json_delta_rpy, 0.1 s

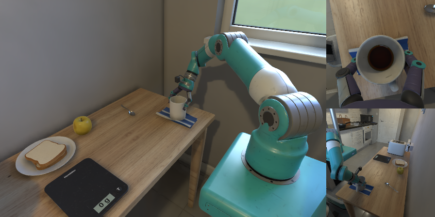R 490 -197 73, 10 56 -83, 99 -17 0, 69, tips 0 -43 122, 10 40 123, -10 41 123. Camera 58 492 564, 51 -67 -54, -80 -60 0

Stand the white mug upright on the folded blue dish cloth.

{"arm": {"grip": 0.52, "thumb": {"thumb_x": 0.0, "thumb_y": -12.0, "thumb_z": 5.0}, "index": {"index_x": 0.0, "index_y": 11.0, "index_z": 4.0}, "middle": {"middle_x": 0.0, "middle_y": 11.0, "middle_z": 4.0}}}
